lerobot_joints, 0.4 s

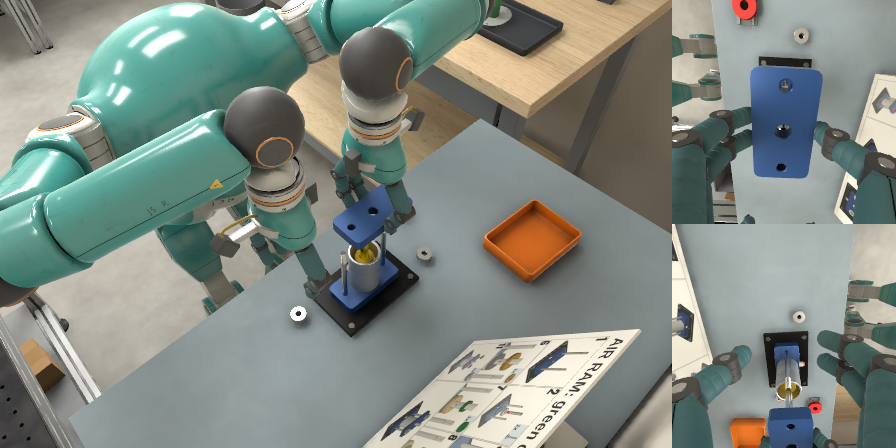R joints 141 62 -73 94 116 -106 -112, 483 -120 189, 0 0 -100, -100 0 0, 59, tips 0 -38 146, 12 37 147, -12 38 147. L joints 144 47 -75 86 -64 103 74, 481 22 183, 0 0 -100, 100 0 0, 48, tips 0 32 145, 12 -33 146, -12 -33 146. Torso joints 330. Base. Camera 807 -303 749, -48 38 -79, 66 75 -4
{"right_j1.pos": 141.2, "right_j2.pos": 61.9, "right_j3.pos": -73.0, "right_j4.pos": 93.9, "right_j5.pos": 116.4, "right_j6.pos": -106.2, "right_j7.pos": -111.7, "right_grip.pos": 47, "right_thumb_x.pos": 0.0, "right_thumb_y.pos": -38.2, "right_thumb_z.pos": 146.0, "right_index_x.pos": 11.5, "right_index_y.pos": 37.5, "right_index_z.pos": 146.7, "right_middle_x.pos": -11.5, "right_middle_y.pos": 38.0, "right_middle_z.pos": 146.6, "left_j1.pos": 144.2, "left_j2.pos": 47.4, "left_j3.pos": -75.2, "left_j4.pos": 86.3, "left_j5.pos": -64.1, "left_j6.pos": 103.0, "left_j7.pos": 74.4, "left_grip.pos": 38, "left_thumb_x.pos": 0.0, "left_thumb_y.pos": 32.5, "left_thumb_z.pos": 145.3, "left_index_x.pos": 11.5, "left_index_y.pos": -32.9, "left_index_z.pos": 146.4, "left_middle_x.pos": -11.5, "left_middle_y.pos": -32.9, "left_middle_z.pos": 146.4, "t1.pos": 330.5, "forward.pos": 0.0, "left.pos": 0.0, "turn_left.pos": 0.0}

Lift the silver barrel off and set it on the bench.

{"right_j1.pos": 143.2, "right_j2.pos": 47.8, "right_j3.pos": -72.9, "right_j4.pos": 85.9, "right_j5.pos": 115.4, "right_j6.pos": -104.8, "right_j7.pos": -105.6, "right_grip.pos": 47, "right_thumb_x.pos": 0.0, "right_thumb_y.pos": -38.5, "right_thumb_z.pos": 146.0, "right_index_x.pos": 11.5, "right_index_y.pos": 37.9, "right_index_z.pos": 146.8, "right_middle_x.pos": -11.5, "right_middle_y.pos": 37.5, "right_middle_z.pos": 147.1, "left_j1.pos": 139.1, "left_j2.pos": 62.1, "left_j3.pos": -75.8, "left_j4.pos": 99.3, "left_j5.pos": -65.2, "left_j6.pos": 100.6, "left_j7.pos": 70.8, "left_grip.pos": 27, "left_thumb_x.pos": 0.0, "left_thumb_y.pos": 11.9, "left_thumb_z.pos": 139.4, "left_index_x.pos": 11.5, "left_index_y.pos": -16.1, "left_index_z.pos": 142.5, "left_middle_x.pos": -11.5, "left_middle_y.pos": -16.2, "left_middle_z.pos": 142.5, "t1.pos": 330.0, "forward.pos": -0.1, "left.pos": -0.1, "turn_left.pos": 0.0}
